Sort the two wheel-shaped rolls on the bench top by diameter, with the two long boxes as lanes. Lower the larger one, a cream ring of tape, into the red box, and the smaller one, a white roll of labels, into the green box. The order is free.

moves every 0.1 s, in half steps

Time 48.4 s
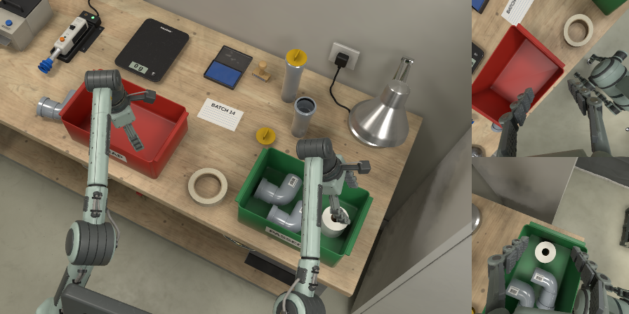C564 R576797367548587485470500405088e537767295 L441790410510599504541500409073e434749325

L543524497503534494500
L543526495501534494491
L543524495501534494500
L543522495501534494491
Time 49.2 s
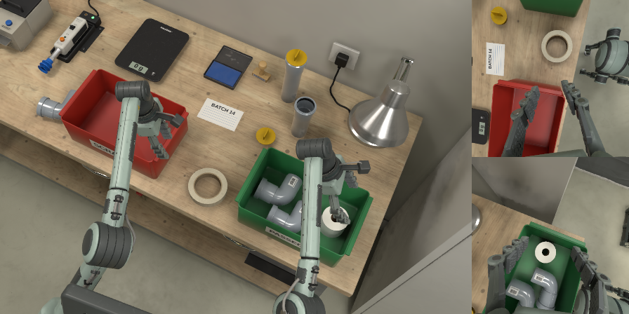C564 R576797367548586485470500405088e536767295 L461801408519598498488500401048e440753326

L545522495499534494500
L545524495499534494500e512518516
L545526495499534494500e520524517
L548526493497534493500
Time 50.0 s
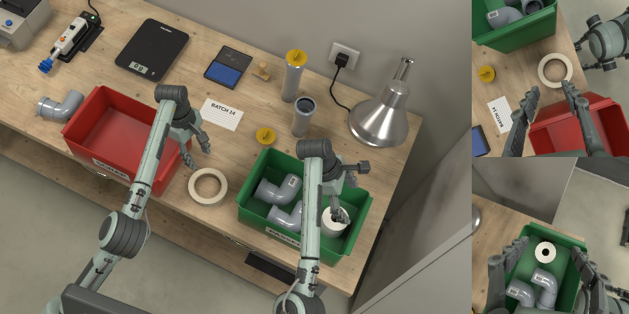C564 R576797367548586485470500405088e537767295 L482813406522596482439499421048e447763335

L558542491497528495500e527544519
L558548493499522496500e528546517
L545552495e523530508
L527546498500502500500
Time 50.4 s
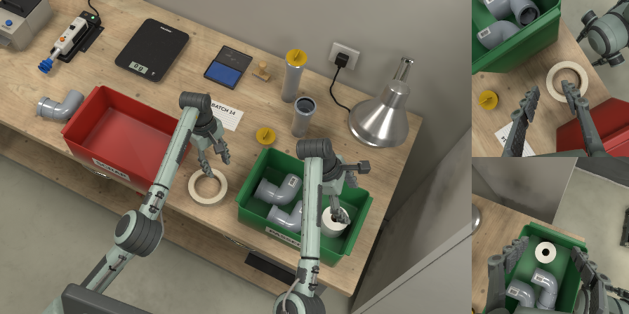C564 R576797367548587485470500405088e536767295 L494823404521595477426500432048e452772338

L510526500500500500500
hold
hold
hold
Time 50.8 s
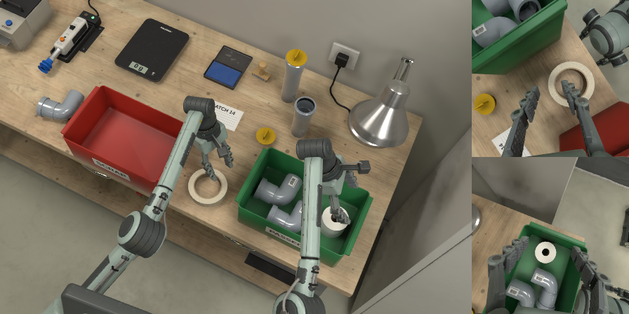C564 R576797367548586485470500405088e537767295 L496827404521595477426500432048e453774338

L503494496500508500500
L503490492500518500500
L504488490500526500500
L504488488500530500500
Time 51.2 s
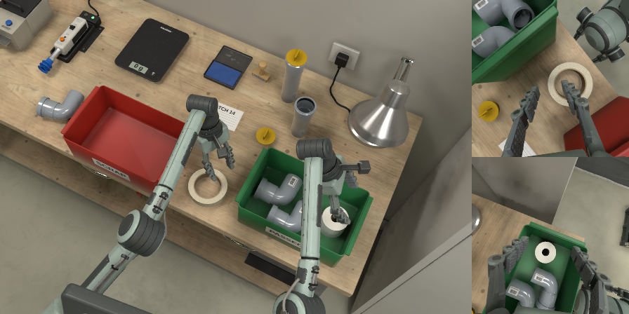C564 R576797367548586485470500405088e537767295 L496825402518595475419500442048e453775339

L506492487500532500500
L506498487500532498500e509516507
L506506489500532500500
L506512491500530500500
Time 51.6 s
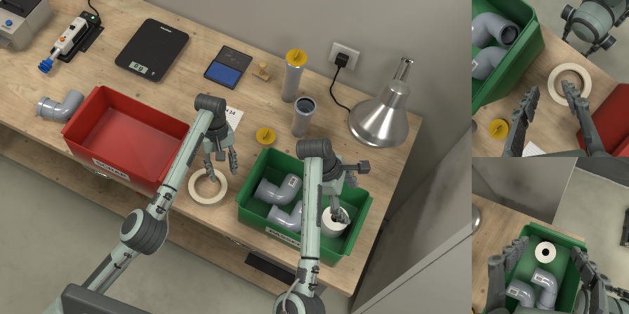C564 R576797367548586485470500405088e537767295 L498824400511595472407500464048e454778341

L503514492498524500500
L501512494500518500500
L500508498500510500500
L500502500
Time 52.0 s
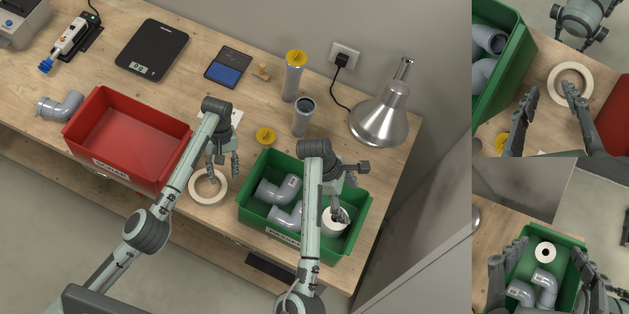C564 R576797367548586485470500405088e537767295 L498827398507595470403500478048e455780342

hold
hold
L498518500
L498536502
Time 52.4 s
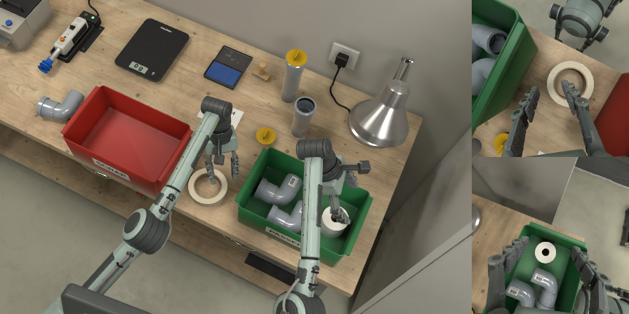C564 R576797367548586485470500405088e537767295 L498828398507595470403500478048e455780342

L500540502
L500536500500500500461
L500528500
L500518500
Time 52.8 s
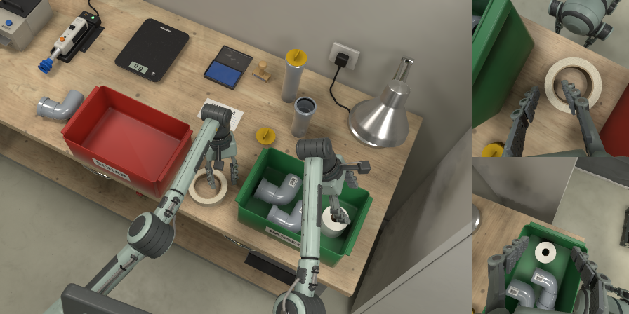C564 R576797367548586485470500405088e537767295 L498836399507595470403500478048e457782340

L500508500
hold
hold
hold
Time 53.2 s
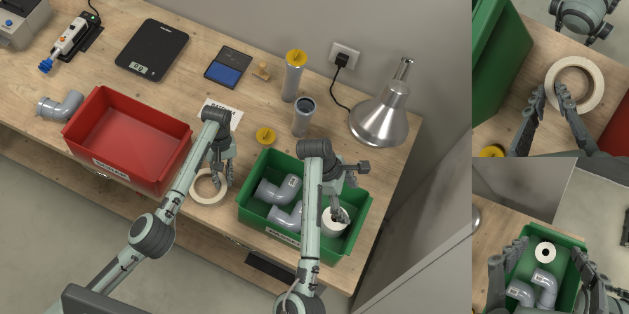C564 R576797367548586485470500405088e537767295 L498837399507595470403500478019e458782340

hold
hold
L495468493
L490434486500498502500
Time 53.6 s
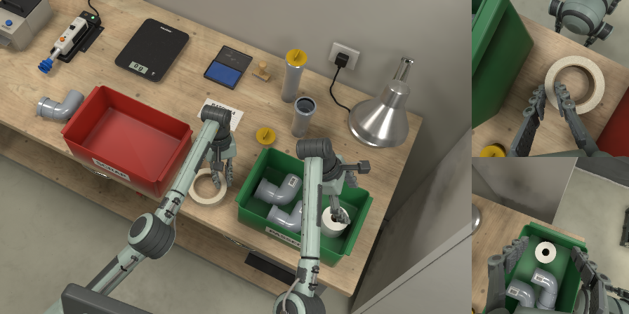C564 R576797367548586485470500405088e537767295 L497835398507595469403500478018e457781339

L483412481502490502500
L479412478500482500500
L484444483498486500500
hold
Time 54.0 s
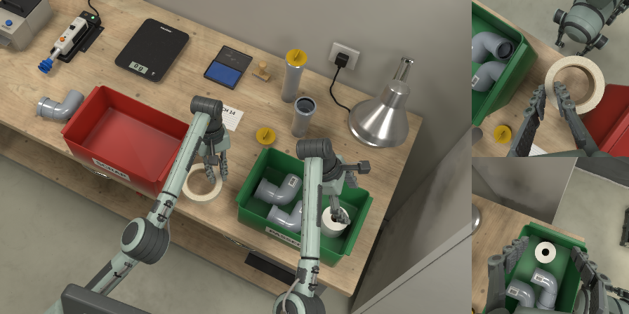C564 R576797367548586485470500405088e537767295 L494818394510595471405500468018e456772334

hold
hold
L489470494500490500500e489478492
L475440490500480500500
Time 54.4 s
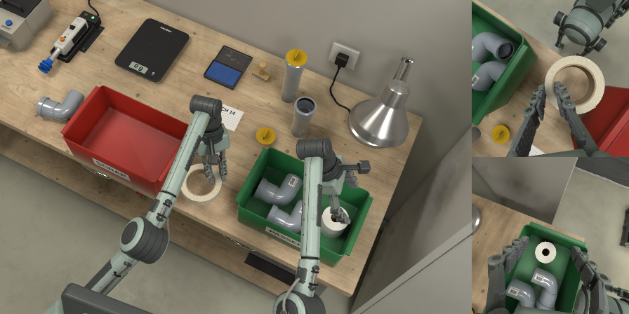C564 R576797367548586485470500405088e537767295 L493816394510595471406500465018e454771334

L458426495502474500500
L446426506500470500500
L438440521498466500500
L430458535500466502500
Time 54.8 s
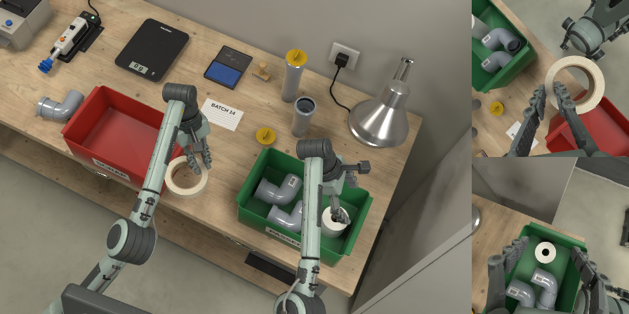C564 R576797367548586485470500405088e537767295 L481800395518595475417501445018e449763331

L427478549500466502500
L430494560500466500500
L431506568500466500500e456502546
L432512572500468500500e451508551
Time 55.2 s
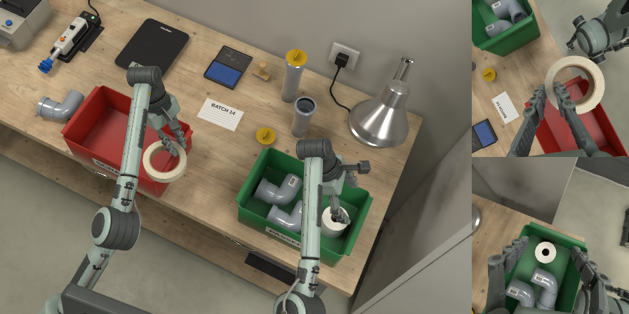C564 R576797367548587485470500405088e537767295 L465798408523595480434500425018e440761339

L434514573500470500500e453514553
L438516569500472500500
L447514554502478500500
L460512538502486500500
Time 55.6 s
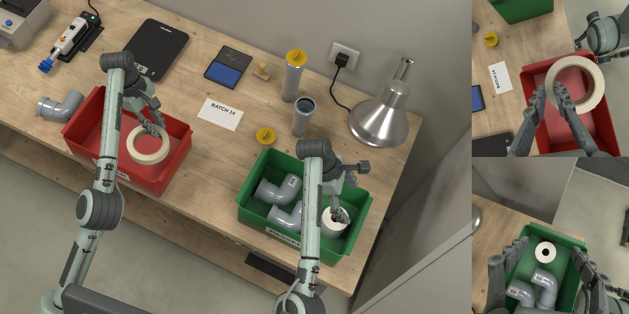C564 R576797367548586485470500405088e537767295 L452801423527595485451500413018e430765350

L479504519502492500500
hold
L500498498500500502500
hold
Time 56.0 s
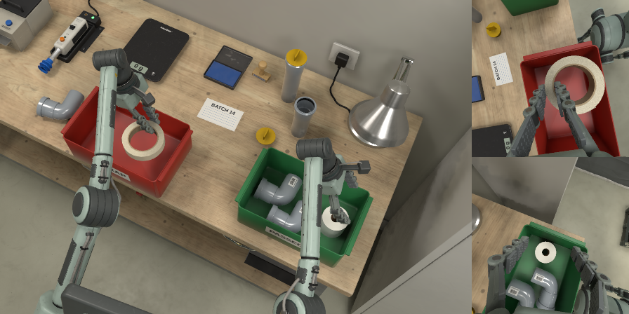C564 R576797367548586485470500405088e537767295 L449802425527595486454500411018e429766351

hold
L500528498
L500556498
L500578500
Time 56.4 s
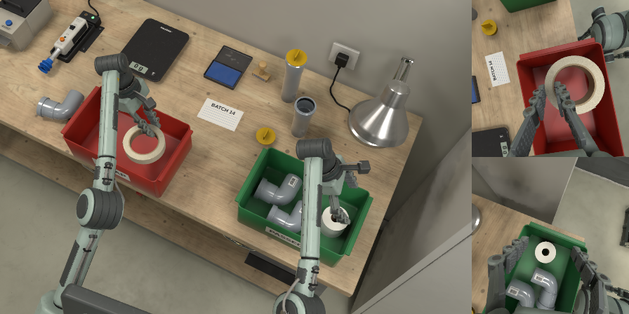C564 R576797367548586485470500405088e537767295 L449808425528595486454500411018e432766350

L500590500498500500500
L500590500e523514496
L500584498e519512497
L500568498
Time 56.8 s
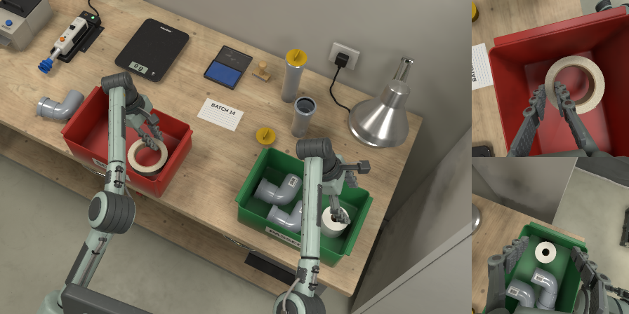C564 R576797367548586485470500405088e537767295 L449826425528595485454500411018e437769349

L500550500
L500530500
L500518500500500500523
hold
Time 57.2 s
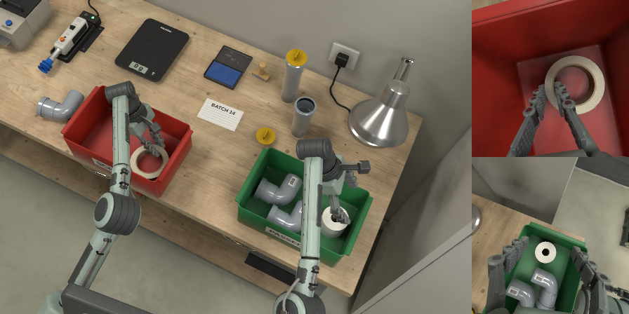C564 R576797367548586485470500405088e537767295 L449836425528595485454500411018e439771349

L500504500
hold
hold
hold
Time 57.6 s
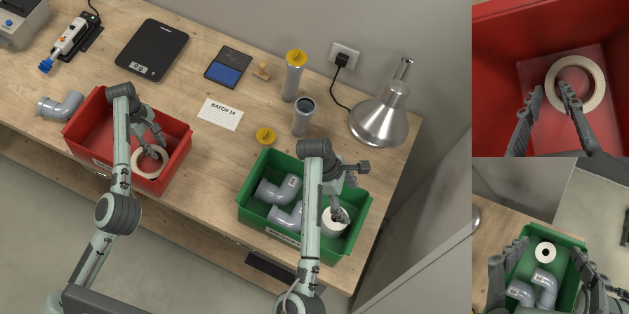C564 R576797367548586485470500405088e537767295 L449837425528595485454500411041e440772349

hold
hold
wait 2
L500476500502500500500
L500452500
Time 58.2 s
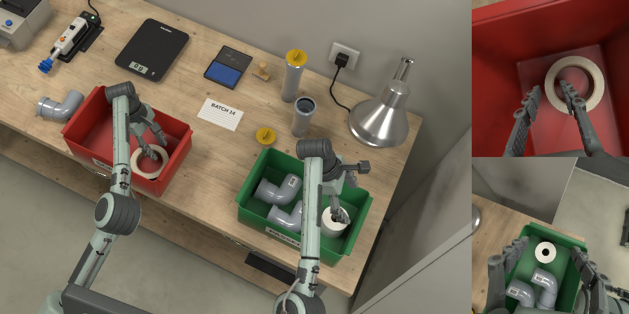C564 R576797367548586485470500405088e537767295 L449835425528595486454500411042e439771349

L500432500
L500420500
L500414500
L500414498
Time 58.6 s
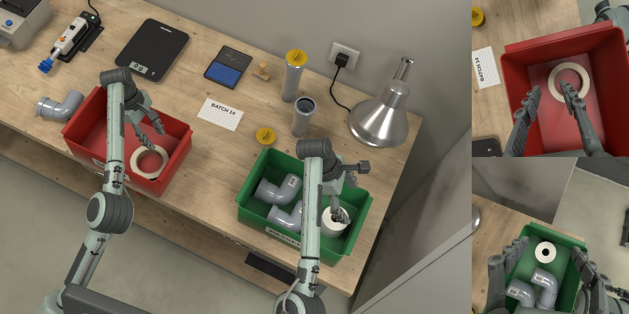C564 R576797367548586485470500405088e537767295 L449818425527595486454500411042e435767348

L500416500
L500420500
L498436500
L500454500
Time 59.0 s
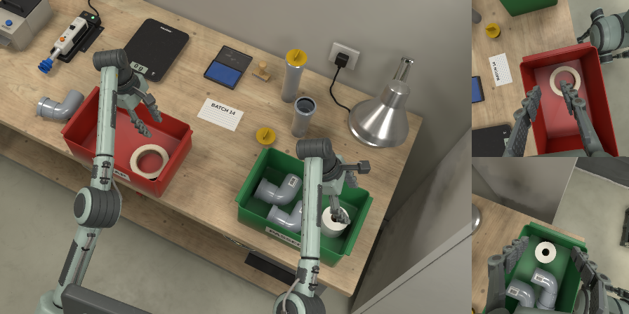C564 R576797367548586485470500405088e537767295 L449800424527595486454500411042e429766351

L502476500
hold
hold
hold
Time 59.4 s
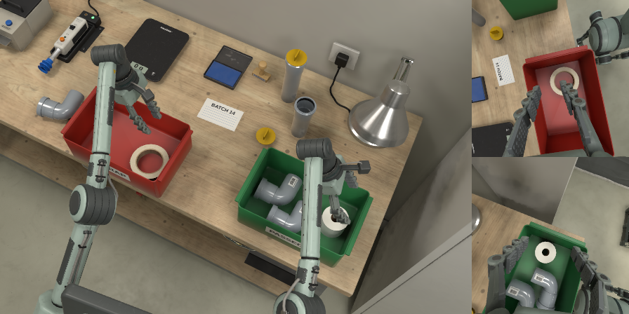C564 R576797367548586485470500405088e537767295 L449797424528595486454500411042e427766352

hold
hold
hold
hold
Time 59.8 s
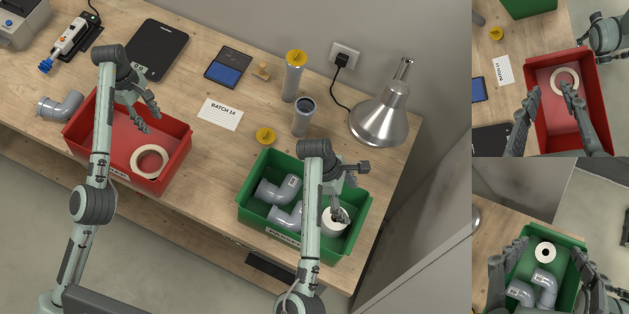C564 R576797367548586485470500405088e537767295 L449797424528595486454500411042e427766353

hold
hold
hold
hold
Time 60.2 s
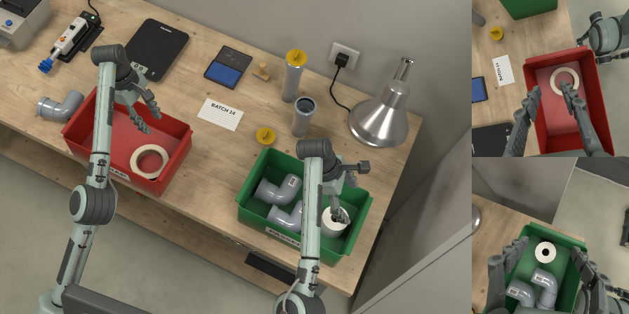C564 R576797367548586485470500405088e537767295 L449797424528595486454500411042e427766353

done
